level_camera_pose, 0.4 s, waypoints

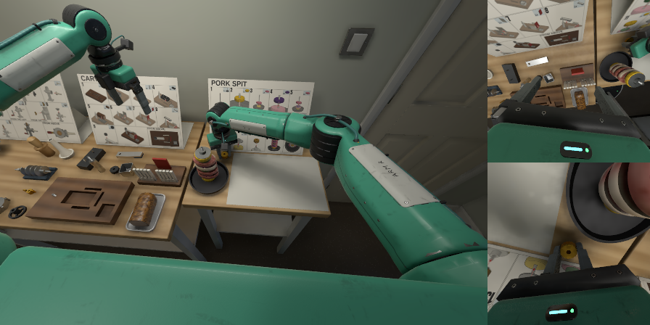R -84 597 513, 0 100 0, -93 0 -38, 31. L -356 340 498, 0 100 0, 91 0 -40, 110. Base. Head 5 52. Camera 622, 0 79 62, 100 0 0
R479649378500600500407500462031 L411585375500600500591500460110 B500500500 E500500

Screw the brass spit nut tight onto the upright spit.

R477613373500600500418500443025 L411585374
